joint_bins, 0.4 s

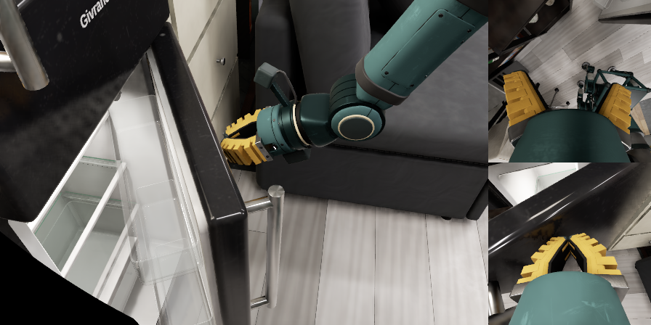R joints -11 75 -7 87 -41 -35 5, 685 69 792, 62 61 -50, 70 -71 0, 0. L joints 21 43 -16 115 -25 14 -8, 424 395 776, 0 0 -100, 0 -100 0, 87. Torso joints 105. Camera 277 298 1253, 58 -35 -73, -54 -84 -2

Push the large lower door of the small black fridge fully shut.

104 144 124 103 167 142 125 0 128 128 128 128 128 128 128 254 128
